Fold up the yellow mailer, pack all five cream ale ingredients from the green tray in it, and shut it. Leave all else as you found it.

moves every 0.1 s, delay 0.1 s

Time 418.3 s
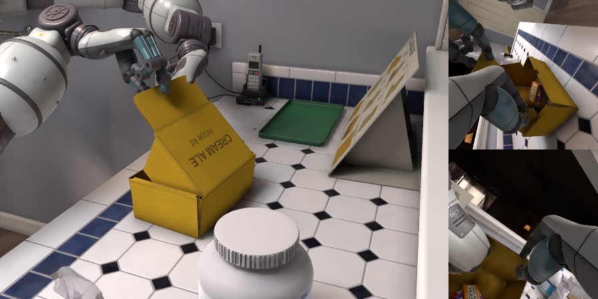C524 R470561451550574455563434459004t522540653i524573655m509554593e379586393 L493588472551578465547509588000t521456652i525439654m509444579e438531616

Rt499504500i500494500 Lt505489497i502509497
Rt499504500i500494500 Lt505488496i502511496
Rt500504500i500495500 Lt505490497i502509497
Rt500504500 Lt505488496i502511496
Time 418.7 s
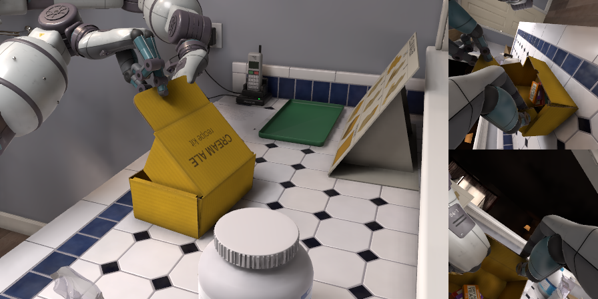C524 R470561451550574455563433459000t521545653i525567656m509554593e379586393 L493588472551578465547509588000t522456652i526438654m509444579e438531616

Rt500505500i500498499 Lt505486496i502513495
Rt500501500i500496499 Lt505484495i502515494
Rt501508497i502489496m500500498 Lt505489497i501509497
Rt502516494i503482493m500499496 Lt504494498i501505498
Rt502521492i504477491
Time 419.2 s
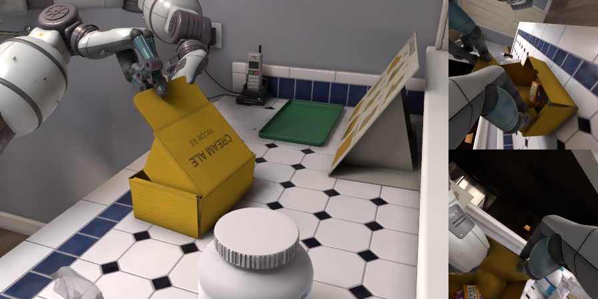C524 R470561451550574455563433459000t521546653i525565655m509554592e379586393 L493588472551578465547509588000t522456652i525438654m509444579e438531616

Rm500500496 Lt503492498i501507498
Rm500500496 L499500500t502496499i501504499
Rm500500496 L497499500500501500500t500499500i500501500
Rm500500496 L496499500500502501500t500501500i500499500
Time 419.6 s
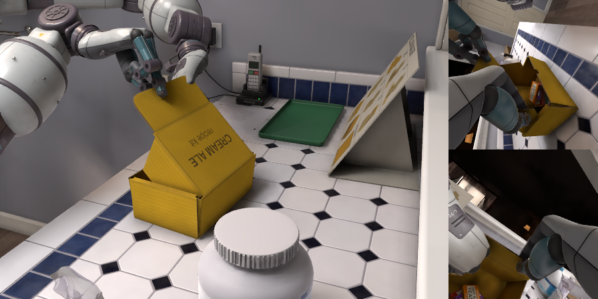C524 R470561451550574455562433459000t522546653i526563655m509554586e379586393 L493588472551578464547509588000t521457652i526438655m509444579e437531616

L495498501500502501500
Rm500500496 L493495504499501501500i500498500
L488490507499499501500t501499500i499496501
L486485511499498501500t501503499i498490501m500500501
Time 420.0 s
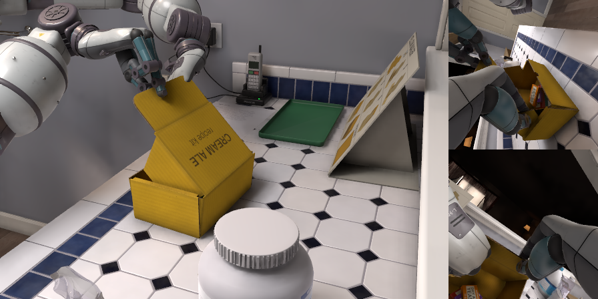C524 R470561451550574455562433459000t521546653i526563655m509554581e379586393 L490587473550578463549510587000t521460653i526440654m509444579e436531618

Rt503521492i503480491m500501498 L488482514500498502500t501508500i497481501m500501506
L501482521504498506500t500512500i497481500m500502509e493489509
L519482529508498510500t500512501i498484500m500501509e498487503
L534481532511499512500t500511501i499488500m500499505e505488495
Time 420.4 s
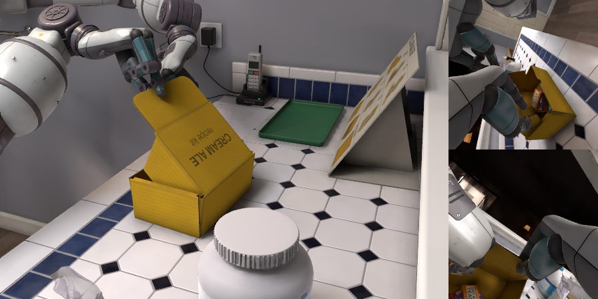C524 R470561451550574455562433459000t522546653i525563655m509555579e379586393 L489579483545584469545509589018t522471653i523419655m509446587e432527623

L541481529512499514500t500511500i499489500m500500503e515489482
L544484515512500515500i499492500m500500503e526490467
L548487494512501516500t500503500e538490446
L550492477511501515500m500500502e544491430
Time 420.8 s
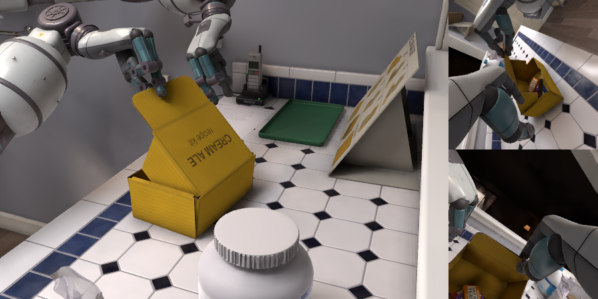C524 R470561452550574455562433459000t521546653i525563655m509555579e379587393 L504573491529594481544505590034t522481653i522408655m509446591e442523610

L549495467510502514500t500498500e541492422
L543499465509502513500t500497500e536494419
L535501463509502512500t500497500e530495416
L527503460509502511500e523497414
